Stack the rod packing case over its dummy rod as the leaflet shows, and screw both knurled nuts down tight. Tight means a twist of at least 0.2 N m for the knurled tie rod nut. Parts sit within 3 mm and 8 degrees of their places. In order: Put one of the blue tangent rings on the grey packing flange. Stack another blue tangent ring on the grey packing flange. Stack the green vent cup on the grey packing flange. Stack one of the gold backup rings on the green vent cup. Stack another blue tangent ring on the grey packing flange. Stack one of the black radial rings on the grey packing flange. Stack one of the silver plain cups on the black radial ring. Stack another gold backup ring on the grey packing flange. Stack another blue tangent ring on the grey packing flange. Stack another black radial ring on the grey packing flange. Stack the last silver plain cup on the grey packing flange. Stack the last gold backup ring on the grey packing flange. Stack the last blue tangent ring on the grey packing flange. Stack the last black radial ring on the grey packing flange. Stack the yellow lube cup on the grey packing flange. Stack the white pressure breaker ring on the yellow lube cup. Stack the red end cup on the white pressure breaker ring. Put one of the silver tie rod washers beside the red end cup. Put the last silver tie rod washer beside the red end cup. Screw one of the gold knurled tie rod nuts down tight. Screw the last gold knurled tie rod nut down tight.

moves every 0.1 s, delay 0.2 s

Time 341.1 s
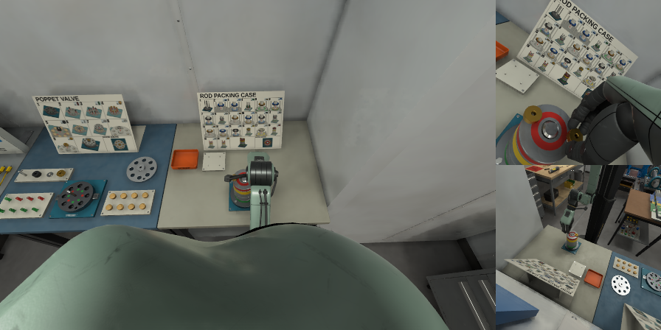C558 R505690355500600501504499600019t518535648i531571650m508574650r486552567e507668246 E534558

R521505488m500491497
R530504498t500496500i498499499m500489496
R527504508t500493500i496496497m500496496r500498504
R510502518t501494500i496496497m500506499r500499506
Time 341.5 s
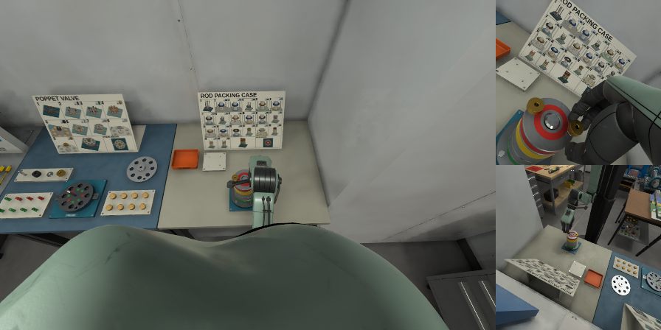C558 R509691351500600502504498600031t518533648i535587652m508579651r486552567e508668241 E534558

R489501523t501497501m500507501r500499506
R473500516r500499507
R465499505t500501501i500502501
R467499490t507505500r500498505
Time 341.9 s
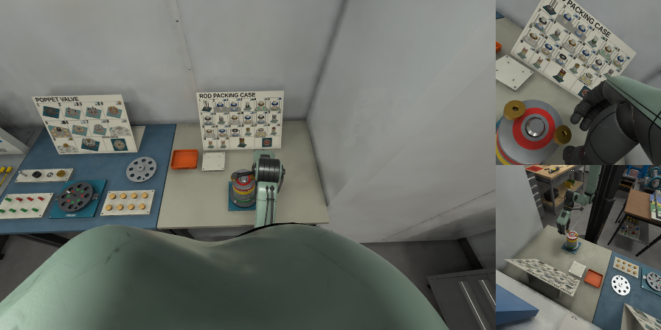C558 R507692359500600500504500600040t513524649i530583649m508583650r487550575e507668250 E534558

R477500480t510512500
R496501477t503505499
R513500481t500501500
R527499490
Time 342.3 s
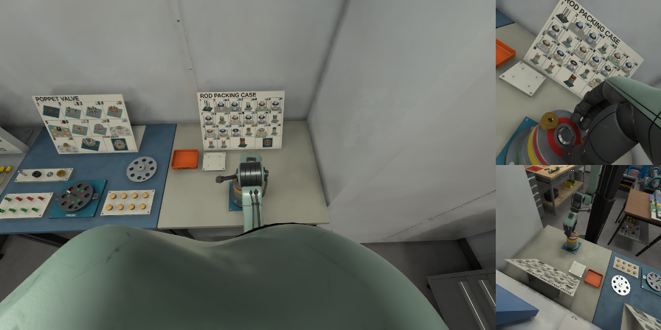C558 R499692353500600500504500600035t521530649i530584650m508583650r487548579e507668243 E534558

R536501497t499499500
R533501504t499499500m499488497
R525501512i499493499
R506500520i499493499m500499500
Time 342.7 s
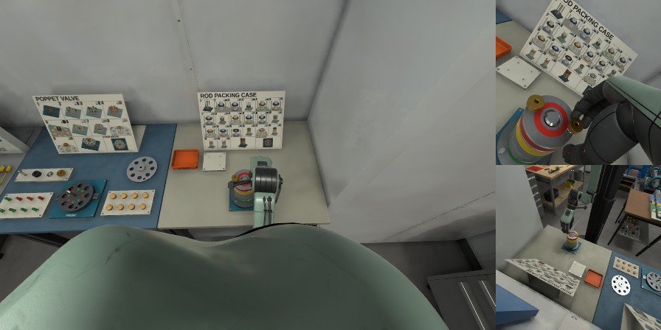C558 R509691351500600501503499600040t520529649i532591651m508585650r487548580e507668241 E534558

R488500523i500499500m500502501
R474500517
R467499506m500501500
R467498490t508504500
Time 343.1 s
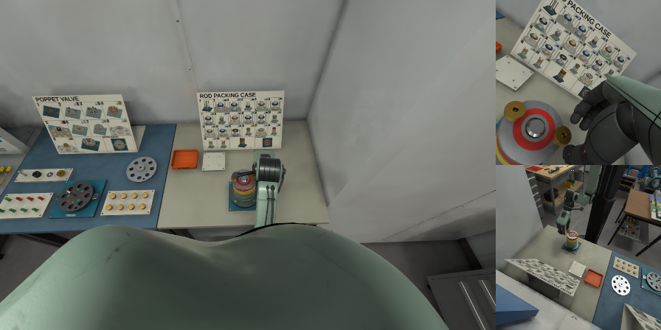C558 R509692360500600500504500600037t517527649i531583650m508583650r487548580e507668249 E534558

R474498481t513512500
R493501478t505506500
R513501481t500501500
R528500488
